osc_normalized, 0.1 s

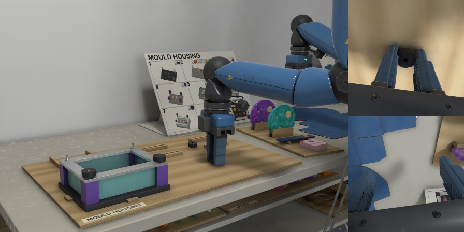R 485 -272 141, 0 0 -100, 0 100 0, 94. L 361 262 23, 0 0 -100, -96 29 0, 26. Base. Camera -318 960 345, 76 -62 -21, -63 -77 1

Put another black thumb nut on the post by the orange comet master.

[0.000, 0.000, 0.000, 0.000, 0.000, 0.000, -1.00, 0.004, 0.005, 0.044, 0.000, 0.002, 0.014, 0.97, 0.000, 0.000, 0.000]
